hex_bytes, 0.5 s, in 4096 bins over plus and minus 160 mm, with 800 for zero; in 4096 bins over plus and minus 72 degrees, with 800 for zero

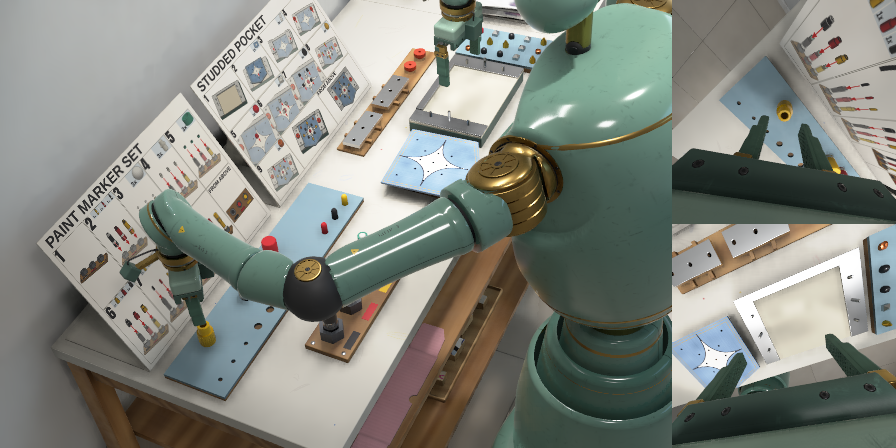R 112 1236 1710, 0 100 0, 58 0 81, 110. L -382 1277 1144, 1 100 -1, -18 1 98, 42. Base. Camera 1379, -8 69 72, 99 11 0

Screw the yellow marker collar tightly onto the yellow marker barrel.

8008008008008008000008067FE9087FE80B7849D9800800800
